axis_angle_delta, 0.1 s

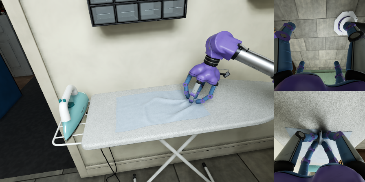R 590 -441 902, 21 19 -96, -9 98 17, 28, tips 0 -23 179, 24 2 178, 0 25 179, -22 0 179. L 444 406 1080, 0 0 -100, 0 -100 0, 195, tips 0 110 179, 110 0 179, 0 -110 179, -110 0 179. Camera 360 209 1357, 58 -63 -52, -76 -65 -7

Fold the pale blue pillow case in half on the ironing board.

right position: -0.2 -0.1 -0.4; rotation: 0.88 0.43 -0.19 0.3; gripper: 1.9; thumb: 0.0 0.5 0.0; index: -0.4 -0.2 0.0; middle: 0.0 -0.6 -0.1; ring: 0.6 0.0 -0.1
left position: 0.0 0.0 0.0
